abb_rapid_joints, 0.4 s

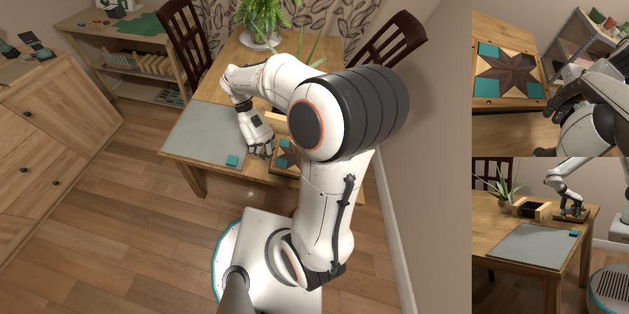R joints -36 20 102 -49 116 127, 423 191 86, 0 -1 -100, -59 -80 0, 55, tips 21 28 177, 34 105 178, 9 105 178, -14 57 94, -30 55 84. Torso joints 377. Base. Camera 7 176 668, 50 14 -85, 27 -96 0
MoveAbsJ [-36.4,19.7,101.8,-49.2,115.8,127.1], vmax, fine, tool0;
g_MoveTo 55.0;
Set_thumb [21.3,28.2,177.1];
Set_index [33.8,104.5,178.1];
Set_middle [9.1,104.5,178.2];
Set_ring [-13.9,57.4,94.0];
Set_little [-30.0,55.2,84.4];
Set_torso [376.9];
Set_base [0.0,0.0,0.0];

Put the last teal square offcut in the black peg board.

MoveAbsJ [-47.0,18.0,104.1,-51.0,112.6,123.0], vmax, fine, tool0;
g_MoveTo 54.8;
Set_thumb [21.4,28.0,177.1];
Set_index [33.7,104.6,178.4];
Set_middle [9.1,104.6,178.1];
Set_ring [-13.9,57.5,94.0];
Set_little [-30.4,55.7,84.2];
